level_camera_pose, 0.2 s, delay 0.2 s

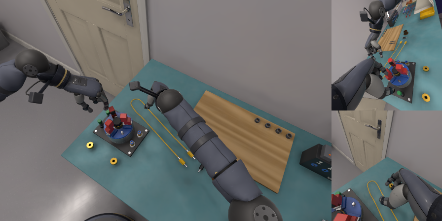R -52 584 394, -42 90 8, 21 1 98, 21, tips 15 22 125, 15 72 126, 7 43 74, -10 40 66, -21 39 59. L -221 547 335, 6 99 -11, -99 4 -16, 21, tips 15 -22 124, 15 -72 125, 6 -43 74, -10 -40 66, -21 -39 60. Camera 703, 2 86 52, 100 -2 0
R487646349458590508521501598021t500500500i500500500m500500500r500500500l500500500 L445637334506599489401504484021t500500500i500500500m500500500r500500500l500500500

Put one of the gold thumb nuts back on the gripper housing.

R497659365464592515537500593021i500499500r500501499 L435642319515592535406503534021t500501500
